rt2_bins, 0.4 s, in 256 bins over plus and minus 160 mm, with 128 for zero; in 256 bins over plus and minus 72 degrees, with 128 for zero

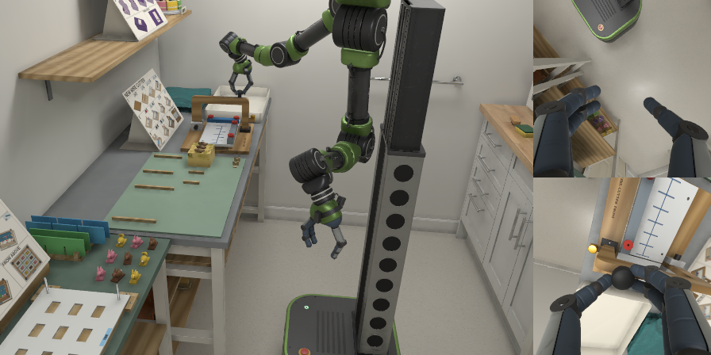R 533 -653 222, 9 3 -100, 90 42 10, 22, tips 0 -21 144, 12 19 146, -12 18 146. L 139 489 166, 0 -6 -100, -78 62 -4, 59, tips 0 39 145, 12 -37 147, -12 -38 146. Base. Camera 201 1615 949, 8 -89 -46, -99 -10 3

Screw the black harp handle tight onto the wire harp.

0 128 128 128 128 128 104 206 128 118 131 128 136 130 128 136 130 128 128 128 128 128 128 135 128 128 128 128 128 128 128 128 128 128 128 128
